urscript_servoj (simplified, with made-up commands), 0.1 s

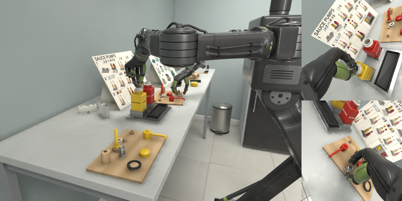R joints 95 80 -120 123 59 -34 27, 403 -285 42, 0 0 -100, 87 49 0, 34, tips 15 23 124, 23 72 125, 6 73 125, -10 40 65, -21 39 59. L joints 87 34 -86 95 73 -59 25, 544 50 160, 0 0 -100, -76 65 0, 5, tips 15 -36 124, 24 -56 126, 7 -55 125, -10 -43 56, -22 -42 51. Torso joints 453. Base. Camera 232 896 372, 27 -91 -31, -96 -29 0
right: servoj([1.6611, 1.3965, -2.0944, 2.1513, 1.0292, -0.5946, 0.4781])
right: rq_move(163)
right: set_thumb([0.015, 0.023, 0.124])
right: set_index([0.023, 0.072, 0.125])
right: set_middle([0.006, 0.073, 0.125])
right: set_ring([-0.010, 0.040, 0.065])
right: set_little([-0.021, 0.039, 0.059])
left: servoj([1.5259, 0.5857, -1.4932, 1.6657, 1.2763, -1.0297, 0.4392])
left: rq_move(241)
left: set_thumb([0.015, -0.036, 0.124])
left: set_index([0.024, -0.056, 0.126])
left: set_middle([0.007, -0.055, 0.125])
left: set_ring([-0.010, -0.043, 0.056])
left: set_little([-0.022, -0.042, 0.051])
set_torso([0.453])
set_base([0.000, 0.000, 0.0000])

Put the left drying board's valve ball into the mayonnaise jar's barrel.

right: servoj([1.6603, 1.3944, -2.0941, 2.1484, 1.0298, -0.5933, 0.4774])
right: set_thumb([0.015, 0.021, 0.124])
right: set_middle([0.006, 0.072, 0.125])
right: set_ring([-0.010, 0.040, 0.066])
right: set_little([-0.021, 0.039, 0.060])
left: rq_move(255)
left: set_thumb([0.016, -0.044, 0.121])
left: set_index([0.023, -0.052, 0.124])
left: set_middle([0.006, -0.051, 0.123])
left: set_little([-0.021, -0.041, 0.051])
